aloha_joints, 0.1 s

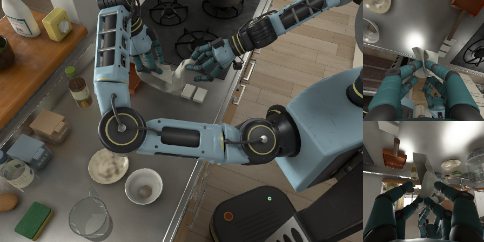R joints 118 6 -110 104 69 -19 -39, 412 226 243, 26 79 -56, -96 30 -2, 40, tips 19 -28 131, 19 28 131, -19 8 131, -19 -8 131. L joints 114 73 -91 93 -62 111 3, 418 349 295, -12 -28 -95, 90 -44 2, 1, tips 19 8 131, 19 -9 131, -19 -20 131, -19 20 131. Torso joints 708. Camera -155 494 895, 51 -21 -83, -37 -93 0
[1.997, 1.266, -1.593, 1.626, -1.085, 1.930, 0.053, 0.01, 0.019, 0.008, 0.131, 0.019, -0.009, 0.131, -0.019, -0.020, 0.131, -0.019, 0.020, 0.131, 2.054, 0.100, -1.920, 1.808, 1.210, -0.335, -0.674, 0.35, 0.019, -0.028, 0.131, 0.019, 0.028, 0.131, -0.019, 0.008, 0.131, -0.019, -0.008, 0.131, 0.708]

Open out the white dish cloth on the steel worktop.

[1.954, 1.352, -1.612, 1.635, -1.032, 1.844, 0.140, 0.01, 0.019, 0.007, 0.130, 0.019, -0.007, 0.130, -0.019, -0.019, 0.132, -0.019, 0.019, 0.132, 2.022, 0.108, -1.763, 1.661, 1.840, -0.532, -1.378, 0.35, 0.019, -0.028, 0.131, 0.019, 0.028, 0.132, -0.019, 0.007, 0.130, -0.019, -0.007, 0.130, 0.708]
